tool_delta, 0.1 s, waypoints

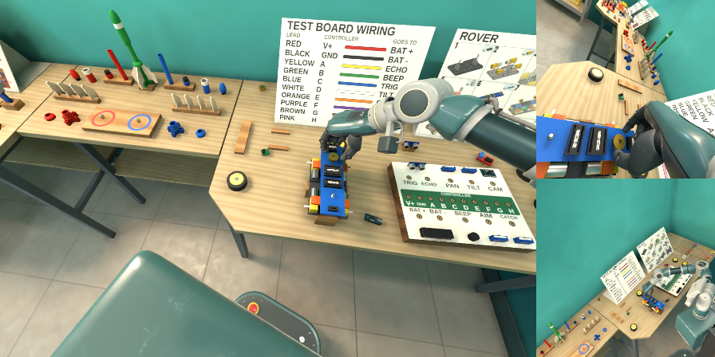R 166 465 361, 0 100 -1, -85 0 53, 18, tips 15 24 124, 15 70 126, 6 44 72, -10 40 66, -22 39 59. Base. Head 28 58. Camera 1351, 0 85 52, 100 0 0

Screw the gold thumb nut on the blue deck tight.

R501501501500500430499t499500500i500499500m500500502r500500499l500500500 B500500500
